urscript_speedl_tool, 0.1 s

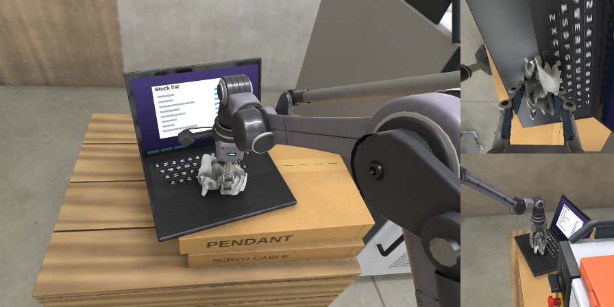R 35 531 428, 0 100 0, -10 0 100, 48. Camera 1368, 6 72 69, 100 -9 0

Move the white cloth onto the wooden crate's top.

speedl(in_tool([0.028, -0.007, -0.104, 0.00, 0.00, 0.00]), a=5)
rq_move(158)
